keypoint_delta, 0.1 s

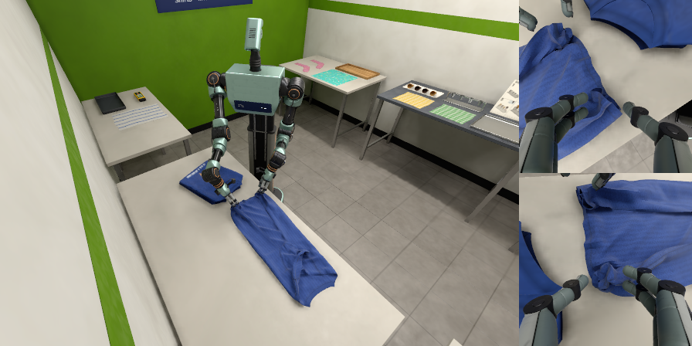R -153 1022 910, 42 90 5, 44 -16 -89, 48, tips 0 -33 146, 12 32 147, -12 32 147. L 0 1033 1020, -43 89 -13, -2 14 99, 49, tips 0 34 146, 12 -32 147, -12 -33 147. Base. Camera 1895, 0 67 75, 100 0 0

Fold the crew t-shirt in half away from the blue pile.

R500503500502500496498502504t500499500i500500500m500500500 L500502500500500496500501505t500500500m500500500
